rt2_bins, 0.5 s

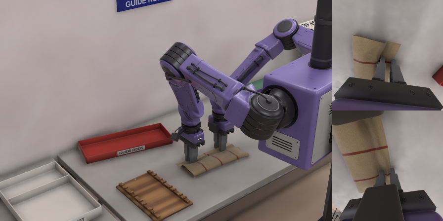R 446 -53 813, 1 0 -100, 99 -14 1, 17. L 465 89 813, 0 0 -100, 99 -13 0, 17. Base. Camera -582 1209 1815, 64 -61 -46, -70 -72 -2

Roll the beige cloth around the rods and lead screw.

0 125 128 128 128 128 128 235 125 129 128 128 128 128 234 128 128 128
